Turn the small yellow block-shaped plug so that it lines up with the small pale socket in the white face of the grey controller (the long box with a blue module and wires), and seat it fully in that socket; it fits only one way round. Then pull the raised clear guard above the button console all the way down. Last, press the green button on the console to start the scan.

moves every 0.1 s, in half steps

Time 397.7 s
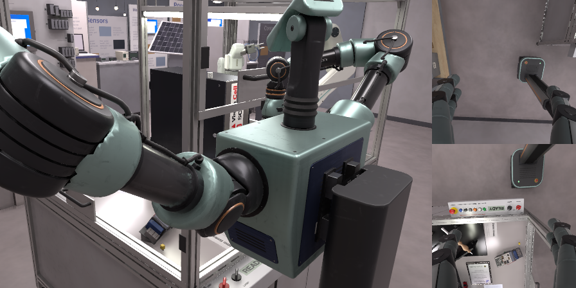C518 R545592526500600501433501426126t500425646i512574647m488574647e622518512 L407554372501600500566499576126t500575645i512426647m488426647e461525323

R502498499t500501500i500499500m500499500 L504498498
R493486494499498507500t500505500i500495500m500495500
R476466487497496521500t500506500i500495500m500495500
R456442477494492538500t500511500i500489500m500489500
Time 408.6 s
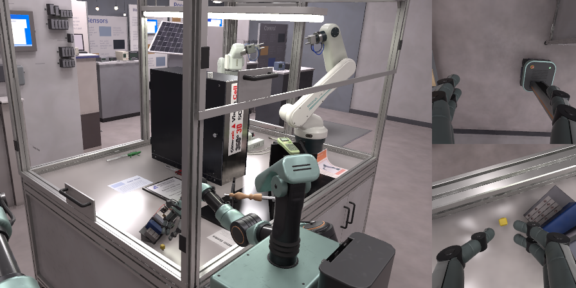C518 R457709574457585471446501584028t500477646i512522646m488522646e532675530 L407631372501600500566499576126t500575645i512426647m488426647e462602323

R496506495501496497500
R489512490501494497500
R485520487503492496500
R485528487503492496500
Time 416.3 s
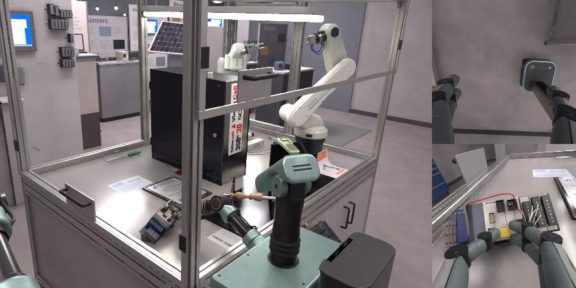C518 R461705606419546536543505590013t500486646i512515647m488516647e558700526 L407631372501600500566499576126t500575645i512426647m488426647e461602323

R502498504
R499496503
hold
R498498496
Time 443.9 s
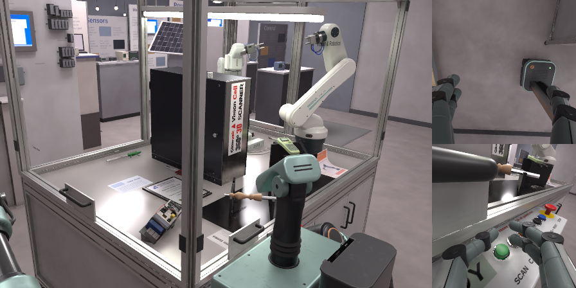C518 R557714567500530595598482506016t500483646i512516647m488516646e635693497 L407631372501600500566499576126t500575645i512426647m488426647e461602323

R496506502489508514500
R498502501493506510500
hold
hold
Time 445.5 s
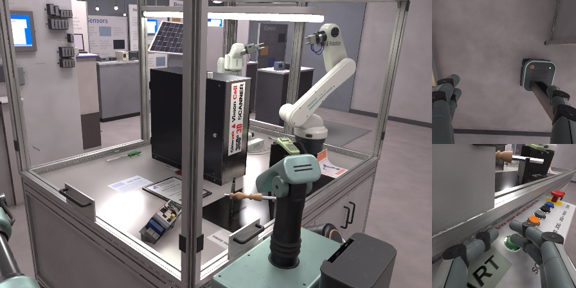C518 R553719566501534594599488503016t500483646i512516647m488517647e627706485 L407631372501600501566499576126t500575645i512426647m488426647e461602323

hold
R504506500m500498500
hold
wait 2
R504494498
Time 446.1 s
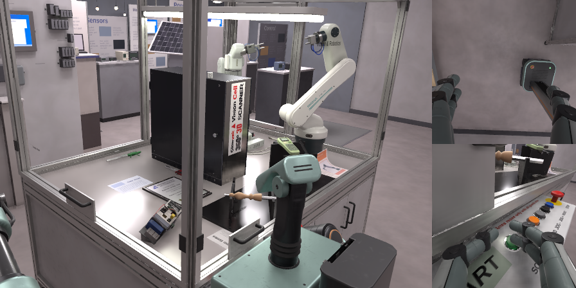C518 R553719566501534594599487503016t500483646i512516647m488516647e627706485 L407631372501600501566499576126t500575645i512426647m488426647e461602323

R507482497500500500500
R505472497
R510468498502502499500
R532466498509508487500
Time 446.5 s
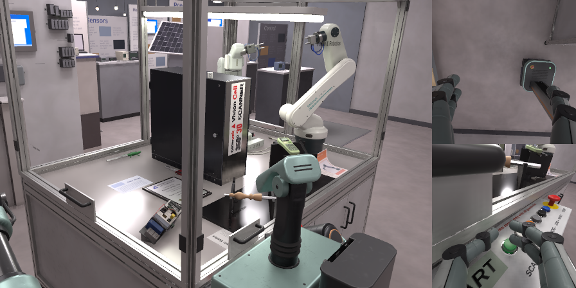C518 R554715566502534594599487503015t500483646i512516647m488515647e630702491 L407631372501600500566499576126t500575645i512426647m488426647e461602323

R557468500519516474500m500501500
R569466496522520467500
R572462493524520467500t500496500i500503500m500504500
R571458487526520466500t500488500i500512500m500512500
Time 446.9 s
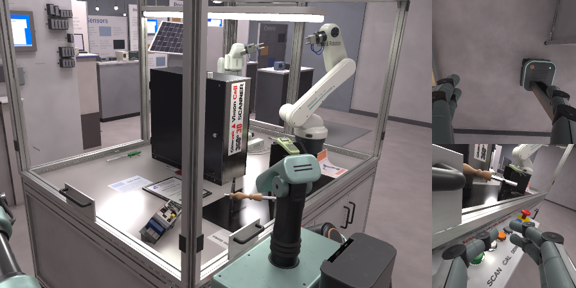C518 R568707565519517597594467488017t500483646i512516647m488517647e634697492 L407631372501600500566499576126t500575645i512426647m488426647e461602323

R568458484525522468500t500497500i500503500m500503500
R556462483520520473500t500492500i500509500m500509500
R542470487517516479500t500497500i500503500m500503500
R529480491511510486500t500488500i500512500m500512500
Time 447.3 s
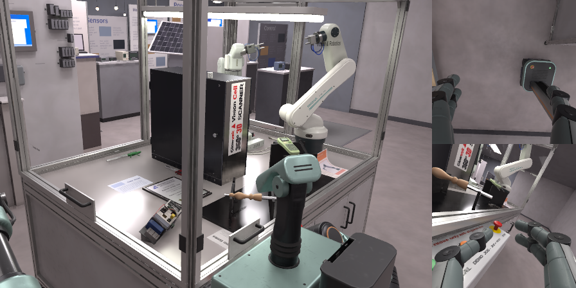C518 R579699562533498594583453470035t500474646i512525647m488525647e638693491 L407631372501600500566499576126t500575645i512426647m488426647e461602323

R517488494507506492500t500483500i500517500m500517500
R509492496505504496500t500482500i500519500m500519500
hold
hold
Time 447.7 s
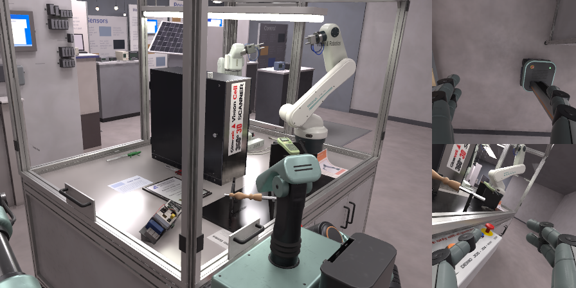C518 R582697561536493593580450466071t500455646i512544647m488544647e638692491 L407631372501600500566499576126t500575645i512426647m488426647e461602323

hold
hold
hold
R500500500
hold
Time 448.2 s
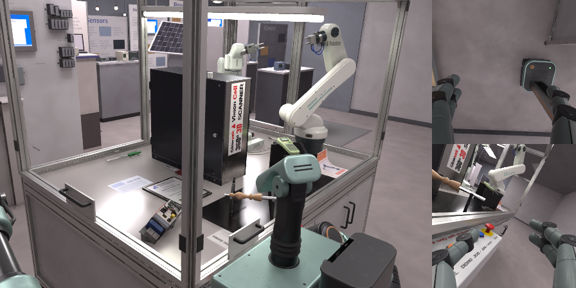C518 R581698561536493593580450466075t500454646i512546647m488546647e638693491 L407631372501600500566499576126t500575645i512426647m488426647e461602323

hold
hold
hold
hold
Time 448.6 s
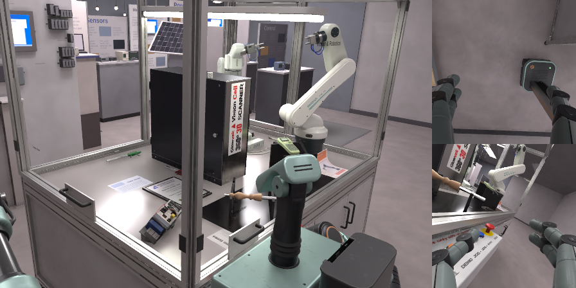C518 R581698561536493593580450466075t500454646i512546647m488546647e638693491 L407631372501600500566499576126t500575645i512426647m488426647e461602323

hold
hold
hold
hold
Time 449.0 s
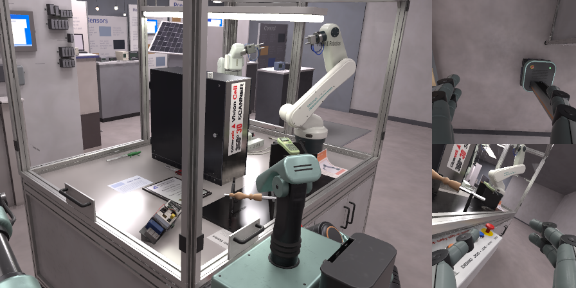C518 R581698561536493593580451466075t500454646i512546647m488546647e638693491 L407631372501600500566499576126t500575645i512426647m488426647e461602323

done
